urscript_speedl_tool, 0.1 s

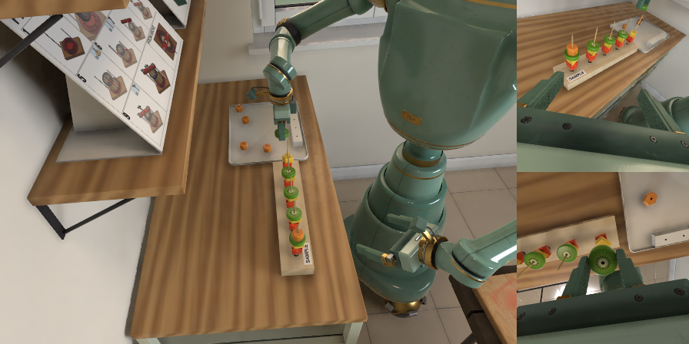R 23 756 898, 0 100 0, -3 0 100, 39. L 232 747 502, -61 45 65, 73 0 68, 110. Camera 1719, -5 72 69, 100 6 0

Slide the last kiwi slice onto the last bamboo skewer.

speedl(in_tool([-0.023, -0.003, 0.001, 0.00, 0.00, 0.00]), a=5) # right
rq_move(165) # right
speedl(in_tool([0.000, 0.000, 0.000, 0.00, 0.00, 0.00]), a=5) # left
rq_move(0) # left
